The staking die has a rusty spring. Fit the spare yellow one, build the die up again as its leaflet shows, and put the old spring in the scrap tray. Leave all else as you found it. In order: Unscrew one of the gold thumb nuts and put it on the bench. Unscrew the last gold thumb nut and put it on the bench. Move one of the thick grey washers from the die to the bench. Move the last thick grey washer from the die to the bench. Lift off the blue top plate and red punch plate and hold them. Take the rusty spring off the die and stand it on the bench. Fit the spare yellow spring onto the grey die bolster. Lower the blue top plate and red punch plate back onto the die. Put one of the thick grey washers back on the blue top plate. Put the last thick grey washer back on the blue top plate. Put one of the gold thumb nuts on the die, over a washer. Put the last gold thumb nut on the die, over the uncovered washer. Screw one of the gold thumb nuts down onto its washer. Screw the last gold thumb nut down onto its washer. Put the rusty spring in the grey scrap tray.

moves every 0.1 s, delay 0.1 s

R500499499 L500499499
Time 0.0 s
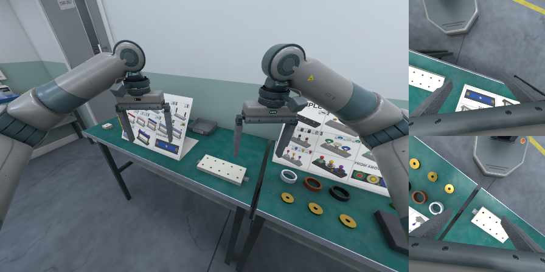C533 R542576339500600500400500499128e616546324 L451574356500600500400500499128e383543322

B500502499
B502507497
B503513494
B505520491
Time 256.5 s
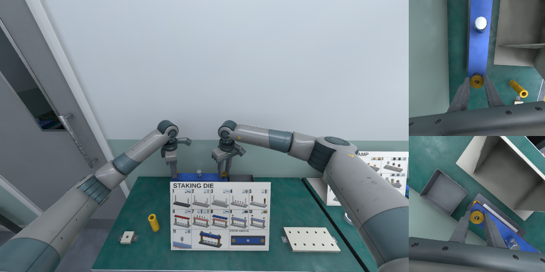C533 R526647376500600499414499449033e598574331 L462647376499600499521499402033e406606318

hold
R500498499
hold
R501497498
hold
R501497498
R500497498
R500499498
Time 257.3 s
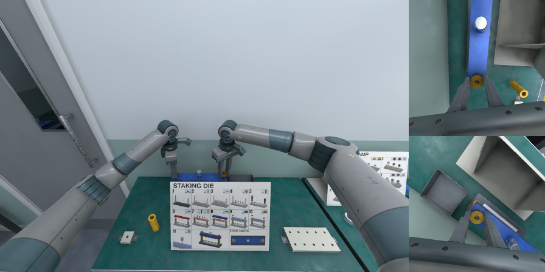C533 R526647376500600499414499449033e598574331 L462647376499600499521499402033e406606318

hold
hold
hold
hold
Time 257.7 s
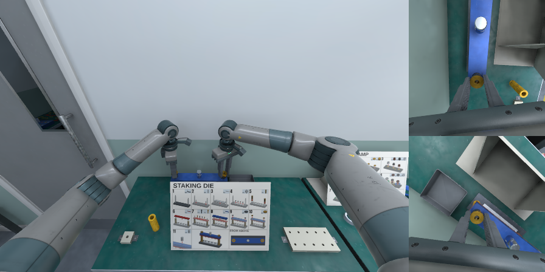C533 R526646376500600499414500449034e598574331 L462647376499600499521499402033e406606318

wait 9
R500500498
hold
hold
hold
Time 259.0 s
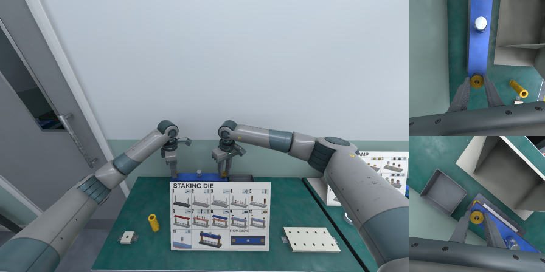C533 R526647376500600499414500449033e598574331 L462647376499600499521499402033e406606318

R500499499500500500518
hold
hold
hold
hold
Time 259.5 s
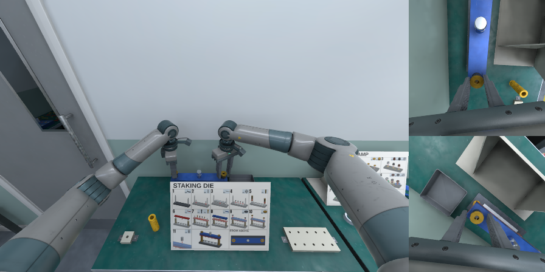C533 R526647376500600499414500449051e598574331 L462647376499600499521499402033e406606318

hold
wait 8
R500499498500507500500
R500499498500519500500
R500499499500530500500
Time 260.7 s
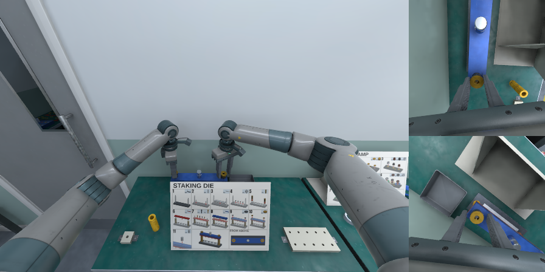C533 R526647376500600499412499453051e598574331 L462647376499600499521499402033e406606318

R500499499500536500500
R500499499500537500500
R500499498500538500500
R500499499500538500500
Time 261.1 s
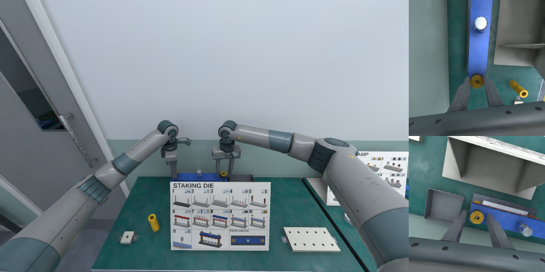C533 R526647376500600499400500494051e598575331 L462647376499600499521499402033e406606318

R500499499500537500500
R500499499500537500500
R500499499500537500500
R500499499500538499500
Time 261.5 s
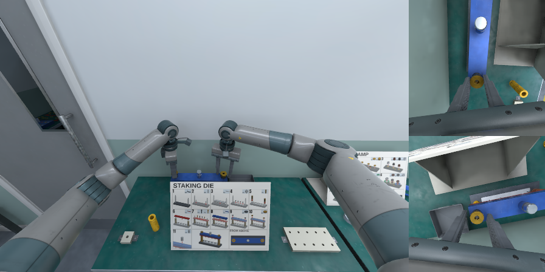C533 R526647376499600499408500540051e598576331 L462647376499600499521499402033e406606318

R500498499500538499500
R500498499500537500500
R500499499500537500500
R500500499500537500500
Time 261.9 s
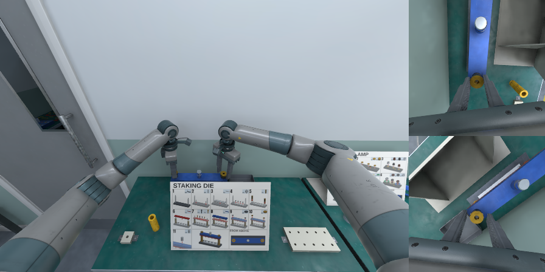C533 R526647376499600499436500577051e598577330 L462647376499600499521499402033e406606318

R500500499500538500500
R500499499500538500500
R500498499500538500500
R500498499500537500500
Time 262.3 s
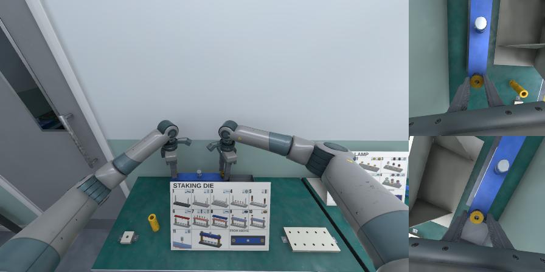C533 R526647376499600499477501597051e598579330 L462647376499600499521499402033e406606318

R500499499500537500500
R500499498500537500500
R500499498500537500500
R500499499500537500500
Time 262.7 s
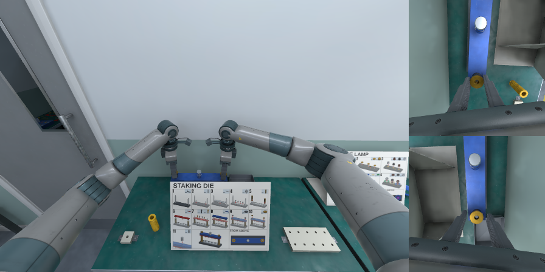C533 R526647376499600499529501596051e598581330 L462647376499600499521499402033e406606318

R500499499500538500500
R500499499500538499500
R500499499500538499500
R500499499500537500500
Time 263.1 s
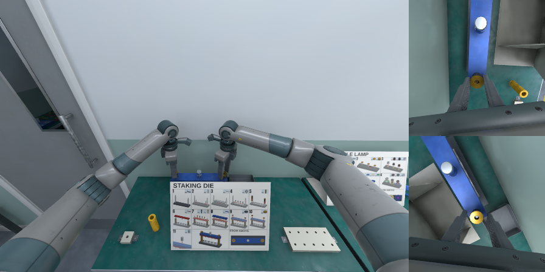C533 R526647376499600500565501576051e598582330 L462647376499600499521499402033e406606318

R500499499500530500500
R500499498500518500500
hold
hold
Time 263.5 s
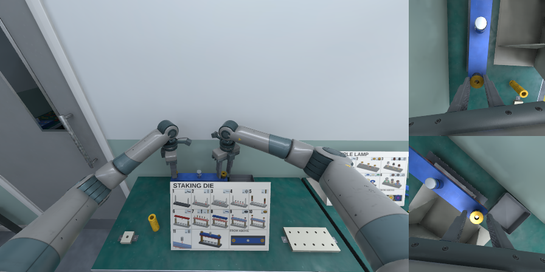C533 R526647376499600500586501551051e598583329 L462647376499600499521499402033e406606318

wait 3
R500499499
hold
hold
R500499499500500500497
hold
hold
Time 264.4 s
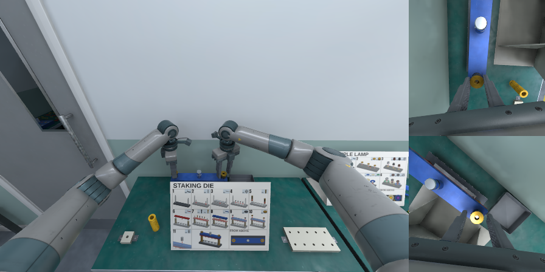C533 R526647376499600500586501551048e598583329 L462647376499600499521499402033e406606318

R500499499500500500497
hold
R500499499500500500497
hold
